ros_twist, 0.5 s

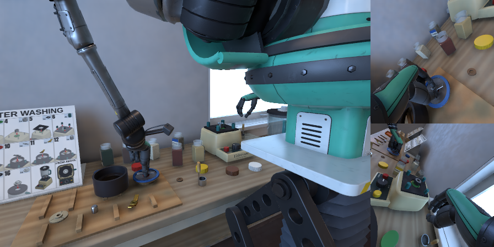R 539 -271 150, 12 24 -96, 42 87 26, 10, tips 15 35 124, 21 59 125, 4 60 125, -12 60 122, -27 62 109. L 368 288 38, 0 0 -100, -95 30 0, 4, tips 15 -34 125, 16 -60 126, 7 -44 65, -10 -42 58, -21 -41 52. Base. Camera -214 372 343, 90 -36 -24, -38 -92 -3

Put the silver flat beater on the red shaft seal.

right_twist: {linear: {x: 0.000, y: 0.000, z: 0.000}, angular: {x: 0.00, y: 0.00, z: 0.00}}
right_gripper: {position: 0.010}
right_thumb: {thumb_x: 0.000, thumb_y: 0.000, thumb_z: 0.000}
right_index: {index_x: 0.000, index_y: 0.000, index_z: 0.000}
right_middle: {middle_x: 0.000, middle_y: 0.000, middle_z: 0.000}
right_ring: {ring_x: 0.000, ring_y: 0.000, ring_z: 0.000}
right_little: {little_x: 0.000, little_y: 0.000, little_z: 0.000}
left_twist: {linear: {x: 0.000, y: 0.000, z: 0.000}, angular: {x: 0.00, y: 0.00, z: 0.00}}
left_gripper: {position: 0.006}
left_thumb: {thumb_x: -0.002, thumb_y: 0.022, thumb_z: 0.005}
left_index: {index_x: -0.002, index_y: -0.020, index_z: 0.006}
left_middle: {middle_x: 0.000, middle_y: 0.000, middle_z: 0.000}
left_ring: {ring_x: 0.000, ring_y: 0.000, ring_z: 0.000}
left_little: {little_x: 0.000, little_y: 0.000, little_z: 0.000}
cmd_vel: {linear: {x: 0.000, y: 0.000}, angular: {z: 0.000}}
